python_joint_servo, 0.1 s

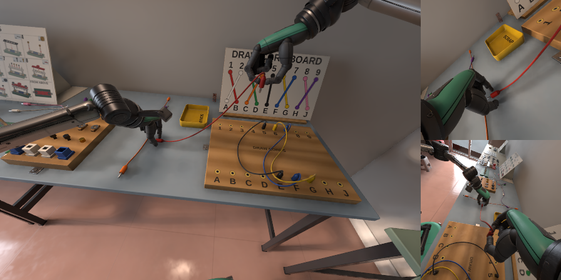R joints -38 123 70 82 141 -80 -28, 537 -219 1026, -27 15 -95, 51 86 -1, 2, tips 17 33 107, 18 56 109, 7 45 62, -10 43 56, -22 42 51. L joints 95 42 -80 105 54 -69 51, 602 78 815, 1 -1 -100, -96 27 -1, 12, tips 15 -28 124, 15 -66 126, 7 -43 74, -10 -40 66, -21 -39 60. Torso joints 128. Base. Camera 215 -18 1163, 71 -18 -69, -19 -98 6
right.servo_j([-0.666, 2.149, 1.228, 1.438, 2.457, -1.400, -0.489])
right.gripper.move(0.002)
right.move_thumb(0.017, 0.033, 0.107)
right.move_index(0.018, 0.056, 0.109)
right.move_middle(0.007, 0.045, 0.062)
right.move_ring(-0.010, 0.043, 0.056)
right.move_little(-0.022, 0.042, 0.051)
left.servo_j([1.657, 0.741, -1.391, 1.838, 0.946, -1.200, 0.885])
left.gripper.move(0.012)
left.move_thumb(0.015, -0.028, 0.124)
left.move_index(0.015, -0.066, 0.126)
left.move_middle(0.007, -0.043, 0.074)
left.move_ring(-0.010, -0.040, 0.066)
left.move_little(-0.021, -0.039, 0.060)
torso.move(0.128)
base.move(0.000, 0.000, 0.000)

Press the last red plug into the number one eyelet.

right.servo_j([-0.667, 2.151, 1.228, 1.436, 2.457, -1.401, -0.490])
right.gripper.move(0.000)
right.move_thumb(0.016, 0.038, 0.103)
right.move_index(0.021, 0.046, 0.102)
right.move_middle(0.007, 0.045, 0.063)
right.move_ring(-0.011, 0.043, 0.055)
left.servo_j([1.656, 0.741, -1.391, 1.836, 0.946, -1.197, 0.883])
left.gripper.move(0.004)
left.move_thumb(0.015, -0.033, 0.125)
left.move_index(0.016, -0.059, 0.126)
left.move_ring(-0.010, -0.041, 0.066)
left.move_little(-0.021, -0.040, 0.059)
